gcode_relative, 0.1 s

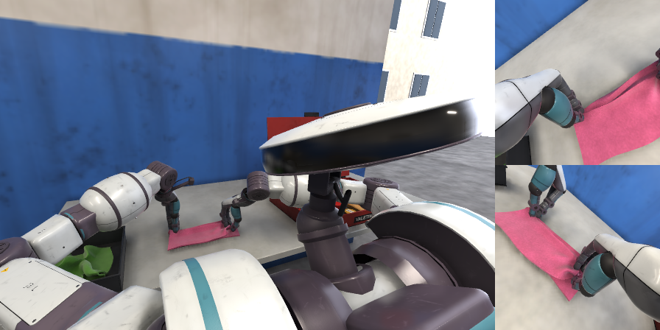R 746 -69 842, 5 2 -100, 96 28 6, 21, tips 23 44 150, 30 83 153, 6 88 153. L 812 149 850, -26 -5 -96, -96 7 26, 0, tips 21 -43 154, 29 -56 152, 6 -62 155. Base. Camera -70 241 1361, 87 -40 -28, -41 -91 2

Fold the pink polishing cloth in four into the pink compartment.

T1 G91 G1 X0.0 Y0.0 Z0.0 A0.0 B0.0 C0.0 S28.7
T1 M100 (thumb) -0.5 -1.7 0.9
T1 M100 (index) 0.0 2.0 0.8
